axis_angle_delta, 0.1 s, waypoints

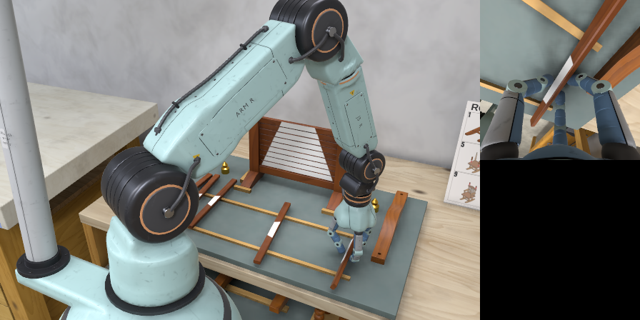R 398 -237 40, 0 0 -100, -2 -100 0, 25, tips 0 -21 147, 17 10 147, -18 11 147. Base. Camera -459 -393 787, 77 40 -50, 45 -89 -3

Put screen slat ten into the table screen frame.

position: 0.0 0.1 0.0; rotation: -0.62 -0.77 0.17 0.3; gripper: 2.2; thumb: 0.0 0.3 0.0; index: -0.2 -0.2 0.0; middle: 0.3 -0.1 0.0
base: 0.0 0.0 0.0
